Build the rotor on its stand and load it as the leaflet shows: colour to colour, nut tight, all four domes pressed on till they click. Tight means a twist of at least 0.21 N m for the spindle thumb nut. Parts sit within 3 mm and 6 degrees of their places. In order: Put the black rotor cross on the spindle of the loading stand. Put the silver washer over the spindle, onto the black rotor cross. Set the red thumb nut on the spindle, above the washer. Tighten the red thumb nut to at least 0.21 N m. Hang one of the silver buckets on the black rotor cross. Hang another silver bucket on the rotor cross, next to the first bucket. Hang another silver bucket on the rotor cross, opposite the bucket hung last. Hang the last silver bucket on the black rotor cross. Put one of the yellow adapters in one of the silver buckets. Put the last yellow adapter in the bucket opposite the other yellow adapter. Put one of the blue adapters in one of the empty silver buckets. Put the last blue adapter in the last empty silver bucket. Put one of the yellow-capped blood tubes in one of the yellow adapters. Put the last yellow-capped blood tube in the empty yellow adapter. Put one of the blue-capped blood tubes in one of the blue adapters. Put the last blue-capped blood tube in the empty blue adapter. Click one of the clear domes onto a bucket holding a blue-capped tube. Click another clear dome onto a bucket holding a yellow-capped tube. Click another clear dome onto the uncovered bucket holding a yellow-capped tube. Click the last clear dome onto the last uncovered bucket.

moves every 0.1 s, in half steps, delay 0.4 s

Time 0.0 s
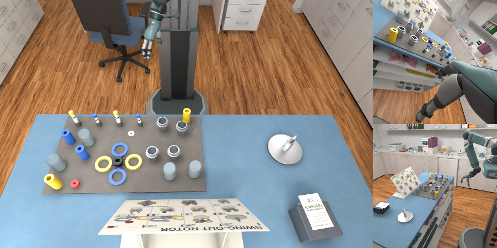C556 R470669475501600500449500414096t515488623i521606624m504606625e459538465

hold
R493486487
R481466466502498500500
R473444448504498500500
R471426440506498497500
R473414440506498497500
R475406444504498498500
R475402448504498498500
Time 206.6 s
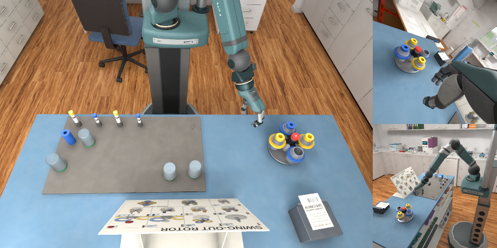C556 R566669376501600499554499416044t515517625i521576625m504577625e514552448

R385508492500522502500
R383508492500524502500
R383508494502526502500
R383508494502526502500
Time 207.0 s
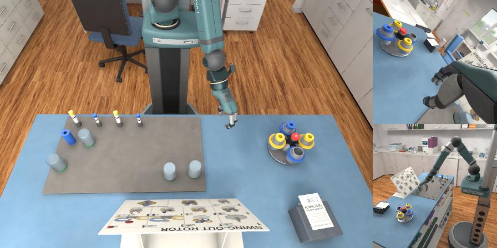C556 R542671375501600499540499409044t515517625i521576625m504577625e505548448

R383506492500526502500
R383506492500526502500
R383508492500526502500
R383508494500526502500
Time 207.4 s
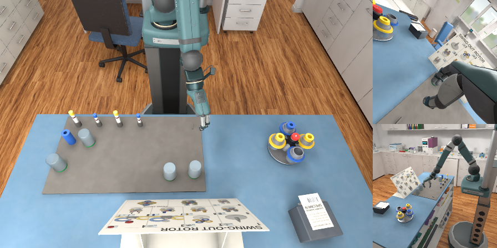C556 R518673375501600500524499403044t515517625i521576625m504577625e496546448

R381508495500526502500
R381508495500526502500
R381508495500526502500
R381508495500526502500
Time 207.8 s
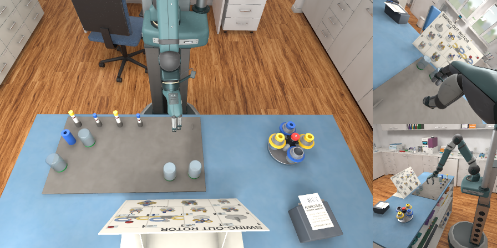C556 R494674374501600500504500400044t515517625i521576625m504577625e487546447

R381506495500526502500
R381506495500524502500
R381508495500524502500
R383508494500524502500
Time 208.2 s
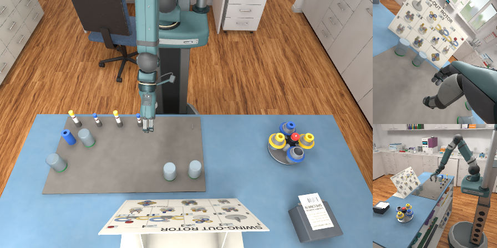C556 R470676373501600500485500401044t515517625i521576625m504577625e477547446

R383508496500522502500
R383506496500522502500
R381506497500520502500
R383508496500520502500
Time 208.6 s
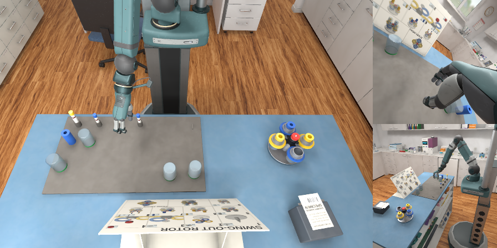C556 R446677372500600500467500406044t515517625i521576625m504577625e467550444

R383508496500520500500
R383508496500518502500
R385508498498516502500
R393512498498516502500
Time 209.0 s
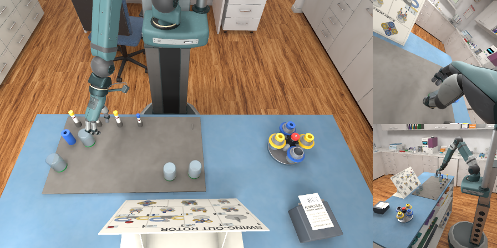C556 R422679371500600500452500412044t515517625i521576625m504577625e456554443

R420520499500512500500
R452526500
R478518502500502502500
hold
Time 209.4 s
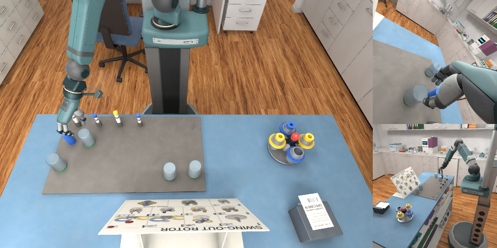C556 R397681370500600500441500420044t515517625i521576625m504577625e445561442

R498500500
hold
R500502500
R500512500
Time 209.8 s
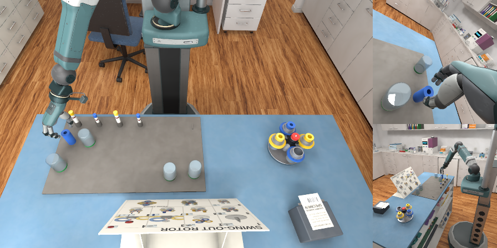C556 R386685370501600501436501423044t515517625i521576625m504577625e439568441

R500522500
R500524500
R502522500
R502512500
